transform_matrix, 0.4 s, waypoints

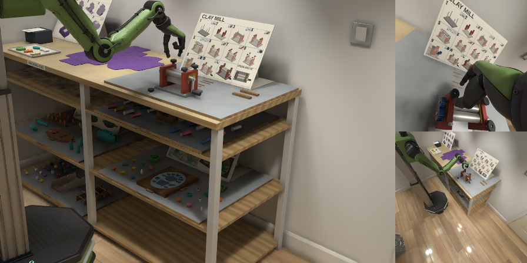R 619 -201 156, -1 0 -100, 99 -15 -1, 23, tips 15 21 124, 15 73 126, 7 43 74, -10 41 66. Base. Camera -656 -1830 652, 61 70 -38, 76 -65 3
matrix: 0.146 0.989 -0.007 0.619 0.989 -0.146 0.000 -0.201 -0.001 -0.007 -1.000 0.156; gripper: 0.023; thumb: 0.015 0.021 0.124; index: 0.015 0.073 0.126; middle: 0.007 0.043 0.074; ring: -0.010 0.041 0.066
base: 0.000 0.000 0.000

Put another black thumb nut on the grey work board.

matrix: 0.148 0.989 0.000 0.618 0.989 -0.148 -0.001 -0.201 -0.001 0.000 -1.000 0.132; gripper: 0.022
